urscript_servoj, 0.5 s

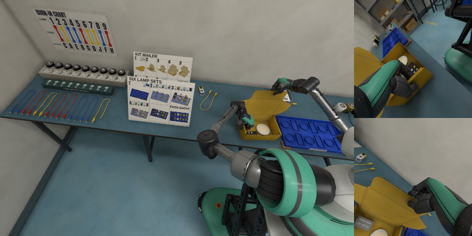R joints 65 15 -51 90 25 -87 44, 596 -8 1075, 14 1 -99, 99 10 14, 0, tips 16 38 124, 27 50 124, 4 50 125, -13 51 122, -27 53 109. L joints 49 39 -58 84 91 -70 -68, 462 111 853, 1 0 -100, 12 99 0, 3, tips 15 -35 123, 20 -54 125, 5 -52 124, -12 -49 121, -26 -50 109. Torso joints 315. Base. Camera -142 527 1746, 58 2 -82, 10 -99 5
servoj([1.1271, 0.2566, -0.8834, 1.5721, 0.4327, -1.5125, 0.7702]) # right
rq_move(255) # right
set_thumb([0.016, 0.038, 0.124]) # right
set_index([0.027, 0.050, 0.124]) # right
set_middle([0.004, 0.050, 0.125]) # right
set_ring([-0.013, 0.051, 0.122]) # right
set_little([-0.027, 0.053, 0.109]) # right
servoj([0.8573, 0.6879, -1.0164, 1.4730, 1.5917, -1.2222, -1.1804]) # left
rq_move(247) # left
set_thumb([0.015, -0.035, 0.123]) # left
set_index([0.020, -0.054, 0.125]) # left
set_middle([0.005, -0.052, 0.124]) # left
set_ring([-0.012, -0.049, 0.121]) # left
set_little([-0.026, -0.050, 0.109]) # left
set_torso([0.315])
set_base([0.000, 0.000, 0.0000])

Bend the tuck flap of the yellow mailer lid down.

servoj([1.0676, 0.3083, -0.9159, 1.6956, 0.3132, -1.4566, 0.8429]) # right
rq_move(254) # right
set_thumb([0.019, 0.072, 0.107]) # right
set_index([0.020, 0.035, 0.116]) # right
set_middle([0.005, 0.041, 0.120]) # right
set_ring([-0.012, 0.046, 0.119]) # right
set_little([-0.027, 0.051, 0.108]) # right
servoj([0.8536, 0.6813, -1.0217, 1.4566, 1.5903, -1.2226, -1.1954]) # left
rq_move(255) # left
set_thumb([0.010, -0.069, 0.106]) # left
set_index([0.019, -0.028, 0.111]) # left
set_middle([0.005, -0.045, 0.120]) # left
set_ring([-0.012, -0.048, 0.121]) # left
set_base([0.000, 0.000, 0.0001])
